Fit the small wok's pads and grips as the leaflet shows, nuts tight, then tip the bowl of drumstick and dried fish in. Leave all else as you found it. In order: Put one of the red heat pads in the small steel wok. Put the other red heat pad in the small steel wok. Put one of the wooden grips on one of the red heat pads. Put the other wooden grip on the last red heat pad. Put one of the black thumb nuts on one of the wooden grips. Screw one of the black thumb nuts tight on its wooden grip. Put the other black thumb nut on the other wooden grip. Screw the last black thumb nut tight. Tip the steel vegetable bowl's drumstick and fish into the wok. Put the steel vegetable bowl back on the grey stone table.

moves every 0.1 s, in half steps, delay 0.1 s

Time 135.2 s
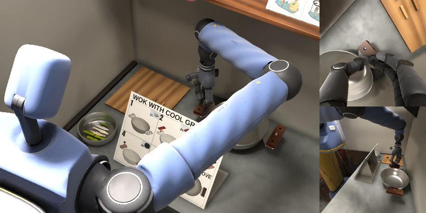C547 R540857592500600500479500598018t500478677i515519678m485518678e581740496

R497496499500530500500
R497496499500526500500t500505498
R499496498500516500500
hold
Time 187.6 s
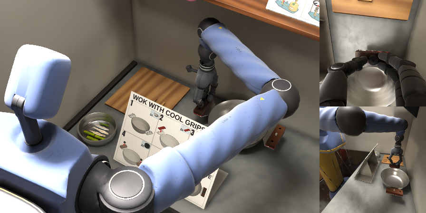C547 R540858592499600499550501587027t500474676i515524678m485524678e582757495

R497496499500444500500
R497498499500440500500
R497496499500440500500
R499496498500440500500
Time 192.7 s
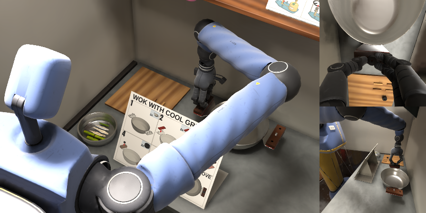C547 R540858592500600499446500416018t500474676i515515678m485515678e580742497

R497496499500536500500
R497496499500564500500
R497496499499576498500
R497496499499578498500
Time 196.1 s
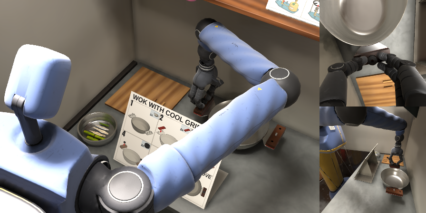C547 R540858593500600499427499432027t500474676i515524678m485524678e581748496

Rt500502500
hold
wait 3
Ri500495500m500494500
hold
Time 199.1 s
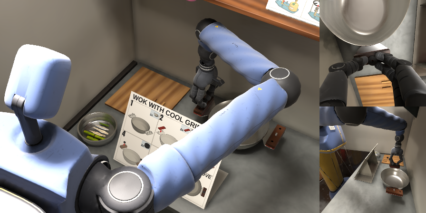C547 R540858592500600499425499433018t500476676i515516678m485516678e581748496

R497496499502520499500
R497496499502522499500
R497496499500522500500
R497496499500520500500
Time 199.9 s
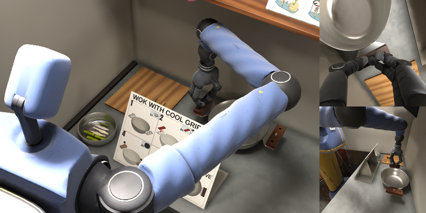C547 R540858592499600500408499461018t500476676i515516678m485516678e582750496

R497496499499520498500
R497498499500522500500
R497498499500522500500
R497496499500522500500
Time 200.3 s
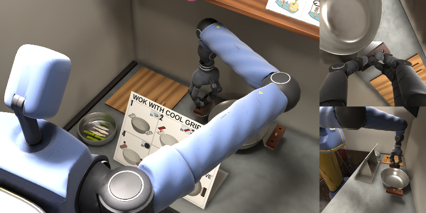C547 R540858592500600499403499474018t500476677i515516678m485516678e582751496

R497496499500520500500
R499498498502520499500
R497496499502522499500
R497496499500522500500
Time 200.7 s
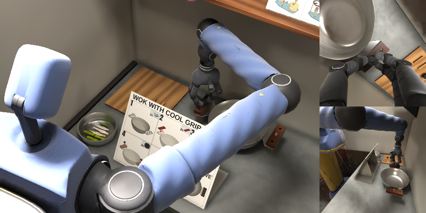C547 R540858592500600500400500492018t500476677i515516678m485516678e582753495

R497498499499520498500
R497498499499520498500
R497496499500522500500
R497496499500522500500
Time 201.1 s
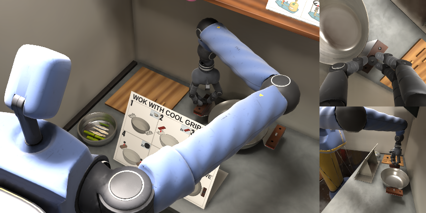C547 R540858593500600499400500506018t500476677i515516678m485516678e582754496

R497498499500520500500
R497496499500518500500
R497496499500512500500
hold
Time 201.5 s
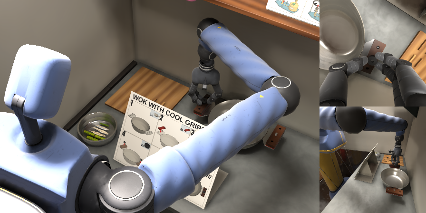C547 R540858593499600499402500521018t500476677i515516678m485516678e582755495

hold
R497496499500506500500
R497496499500530500500
R497498499499556498500
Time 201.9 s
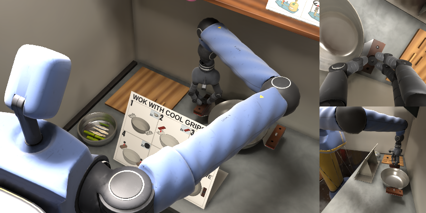C547 R540858593499600500405499531018t500476677i515516678m485516678e582756495

R497498499499566498500
R497496499502566499500t500505498m500495498
R497498499502566499500t500506498i500496498
R497498499500566500500
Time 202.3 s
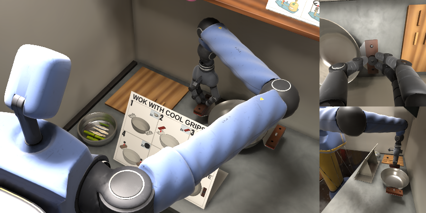C547 R540858593500600500432500574017t500476676i515516678m485516678e582758495

R497496499500566500500m500495498
R497496499499566498500i500496499
R497496499499568498500
R497496499500568500500
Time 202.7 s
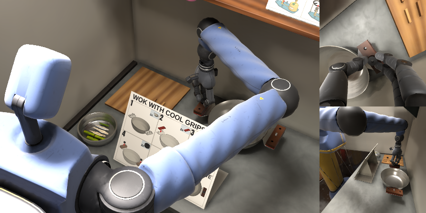C547 R540858593500600499477501597017t500476676i515516678m485516678e582757496

R499496498500566500500
R499496498500566500500
R497496499500566500500
R497496499500566500500
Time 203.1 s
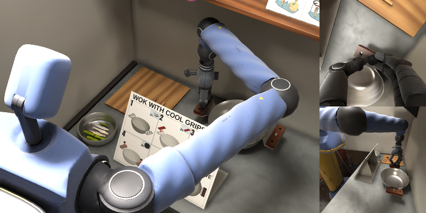C547 R540858593500600500522501598017t500476676i515516678m485516678e582757496

R499496498500560500500
R499496498500536500500
hold
R497496499
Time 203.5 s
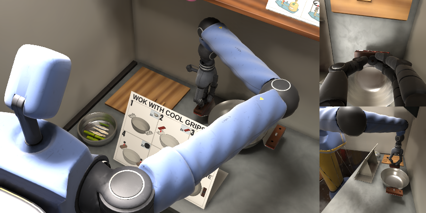C547 R540858593499600500554501584017t500476676i515516678m485516678e582758495

Rt500504499i500497499m500496499
R497496499500500500500t500503499i500498499m500497499
Rt500501500i500499500m500499500
Rt500499500i500501500m500501500
Rt500498500i500502500m500502500
Rt500497500i500504500m500504500
hold
Ri500504500m500504500
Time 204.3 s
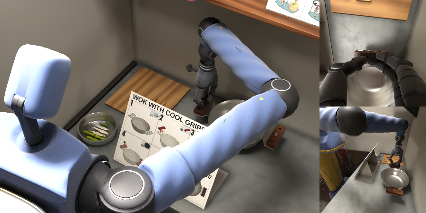C547 R540858593499600500554501584024t500472677i515519678m485520678e582758496

Rt500502500i500505500m500505500
hold
hold
hold
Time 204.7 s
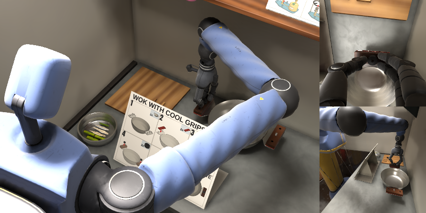C547 R540858593499600500554501584027t500474677i515523678m485524678e582758496

R497498499500494500500
R498498496500472500500
R498498496500450500500
R497498499500440500500
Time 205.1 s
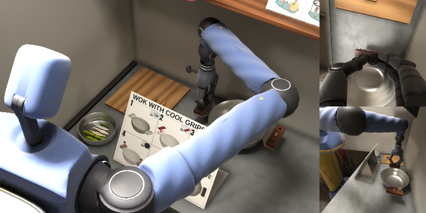C547 R540858593499600499536501593027t500474677i515524678m485524678e582757495

R496496500500440500500
R497496499500440500500
R497498499500440500500
R497498499500440500500
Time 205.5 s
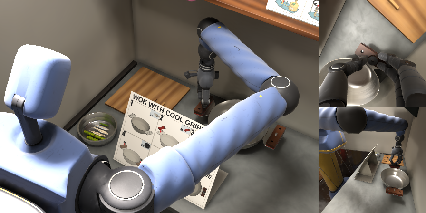C547 R540858593499600499490501599027t500474677i515524678m485524678e582755496

R497496499500440500500
R497496499500440500500
R497498499500440500500
R497498499500440500500
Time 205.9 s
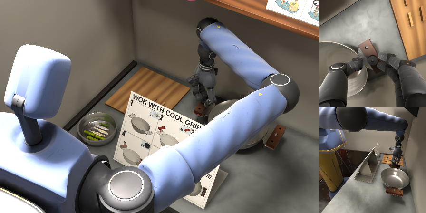C547 R540858593500600499451501587027t500474677i515524678m485524678e582753496

R497496499500440500500
R499496498500440500500
R499498498500440500500
R497498499500440500500
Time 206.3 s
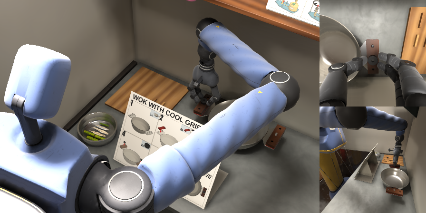C547 R540858593500600499417501556027t500474677i515524678m485524678e581751496

R497496499500440500500
R496496497500440500500
R496496497500440500500
R497496499500440500500
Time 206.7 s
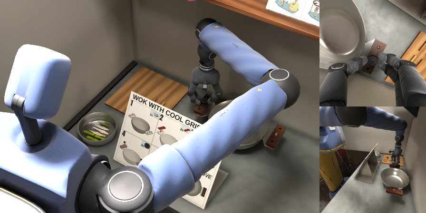C547 R540858593500600499400500507027t500474677i515524678m485524678e581748497

R497496499500440500500
R497498499500440500500
R497498499500440500500
R497498499500440500500
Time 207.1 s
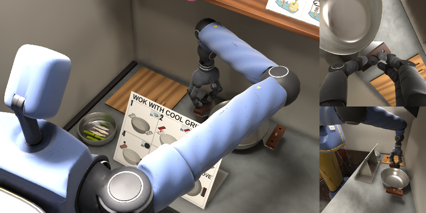C547 R540858593500600499406500467027t500474677i515524678m485524678e581746497

R497498499500440500500
R496496500500440500500
R496496497500440500500
R496498497500446500500
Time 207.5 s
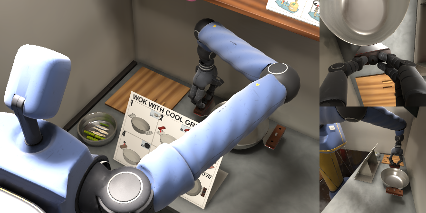C547 R540858593501600499431500428027t500474677i515524678m485525678e580743497

R497498499500470500500
R497498499500492500500
hold
R497498499500500500500
hold
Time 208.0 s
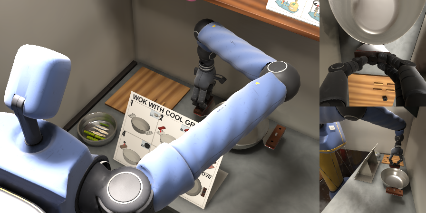C547 R540858593501600499446500416027t500474677i515524678m485525678e580742497

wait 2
Rt500505500i500495500m500494500
hold
Rt500501500i500495500m500494500
R497498499i500495500m500494500
Ri500495500m500494500
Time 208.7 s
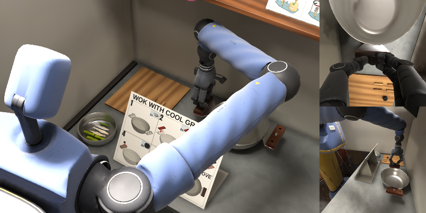C547 R540858593501600499446500416020t500476677i515519678m485519678e580742497

Ri500499500m500494500
Rt500504499i500498499m500498499
Rt500508498i500496498m500496498
hold
R497496499t500508498m500495498
Ri500495499
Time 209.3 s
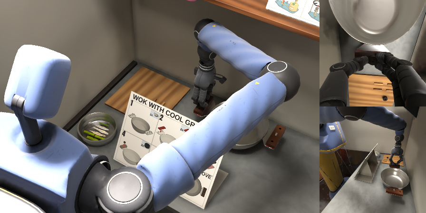C547 R540858593501600499446500416017t500477677i515518678m485516678e580742497

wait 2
R497496499500508500500
R497496499500536500500
R496496497500564500500
R498498496500576500500
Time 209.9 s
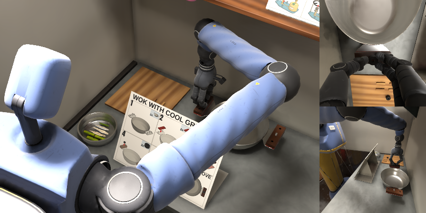C547 R540858593500600499431500428017t500477677i515517678m485517679e581744497

R497498499500578500500
R497496499499578498500
R497496499499578498500
R497496499500578500500
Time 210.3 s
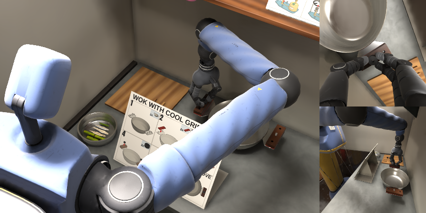C547 R540858593500600499402500479017t500477677i515517678m485517678e581750497

R498498496502578499500
R497496499500482500500
R497496499
hold
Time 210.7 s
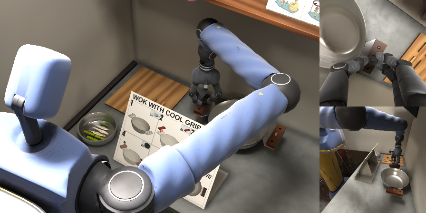C547 R540858593500600499400500498017t500477677i515517679m485516678e581751496

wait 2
Rt500505498i500497499m500497499
Rt500501500i500499500m500499500
Rt500499500i500501500m500501500
Rt500498500i500502500m500502500
Rt500497500i500504500m500504500
Rt500496500i500506500m500506500
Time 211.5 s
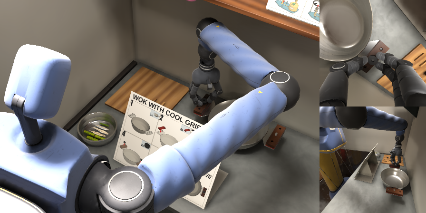C547 R540858593500600499400500494021t500475677i515519679m485518679e581751496

Rm500506500
Rt500500499i500503499
Rt500502499
hold
hold
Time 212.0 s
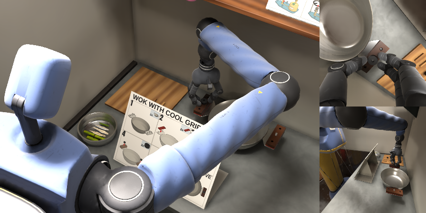C547 R540858593500600499400500494028t500474677i515524678m485524679e581751496

hold
R497498499500494500500
R497498499500472500500
R497496499500450500500
R497496499500440500500
